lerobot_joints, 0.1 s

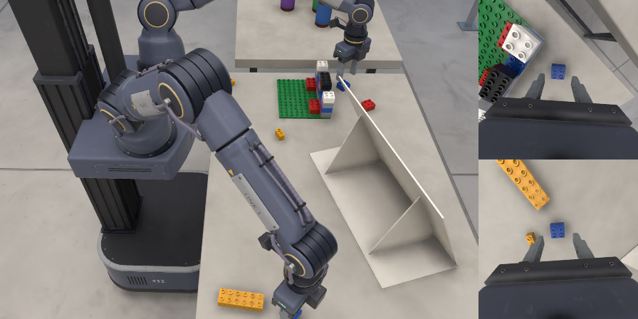R joints 33 40 -17 73 -4 53 -4, 429 -573 58, 0 0 -100, 63 77 0, 56. L joints 5 64 13 52 -34 68 -39, 646 197 58, 0 0 -100, 81 59 0, 51. Torso joints 455. Base. Camera 328 -894 851, -2 67 -75, 100 3 0
{"right_j1.pos": 33.2, "right_j2.pos": 40.1, "right_j3.pos": -16.9, "right_j4.pos": 73.3, "right_j5.pos": -3.7, "right_j6.pos": 53.5, "right_j7.pos": -3.8, "right_grip.pos": 51, "left_j1.pos": 4.6, "left_j2.pos": 64.1, "left_j3.pos": 12.9, "left_j4.pos": 52.3, "left_j5.pos": -34.4, "left_j6.pos": 68.4, "left_j7.pos": -38.8, "left_grip.pos": 47, "t1.pos": 455.2, "forward.pos": 0.0, "left.pos": 0.0, "turn_left.pos": 0.0}

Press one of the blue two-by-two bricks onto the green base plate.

{"right_j1.pos": 33.1, "right_j2.pos": 40.2, "right_j3.pos": -16.9, "right_j4.pos": 73.2, "right_j5.pos": -3.7, "right_j6.pos": 53.5, "right_j7.pos": -3.8, "right_grip.pos": 51, "left_j1.pos": 5.0, "left_j2.pos": 65.0, "left_j3.pos": 12.7, "left_j4.pos": 52.7, "left_j5.pos": -34.6, "left_j6.pos": 67.0, "left_j7.pos": -38.8, "left_grip.pos": 47, "t1.pos": 455.2, "forward.pos": 0.1, "left.pos": 0.0, "turn_left.pos": 0.0}
